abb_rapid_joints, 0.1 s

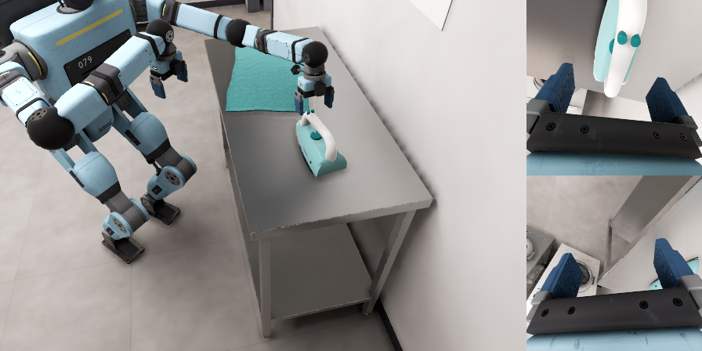R joints 96 19 -80 109 -81 100 -88, 458 -6 1171, 0 0 -100, 0 100 0, 94. L joints 80 15 -55 43 62 -95 -13, 848 228 1092, 13 -11 -99, 58 81 -2, 94. Torso joints 315. Camera 1281 -736 1887, -37 57 -73, 84 54 -1
T_ROB_R: MoveAbsJ [95.6,18.6,-79.6,109.4,-80.9,99.7,-88.0], vmax, fine, tool0;
T_ROB_R: g_MoveTo 94.0;
T_ROB_L: MoveAbsJ [80.5,14.6,-55.0,43.0,62.5,-94.9,-13.5], vmax, fine, tool0;
T_ROB_L: g_MoveTo 94.0;
Set_torso [315.0];

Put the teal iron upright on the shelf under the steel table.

T_ROB_R: MoveAbsJ [95.8,18.8,-79.4,110.0,-80.5,99.8,-87.5], vmax, fine, tool0;
T_ROB_L: MoveAbsJ [83.8,8.8,-55.6,30.6,61.2,-91.5,-19.0], vmax, fine, tool0;
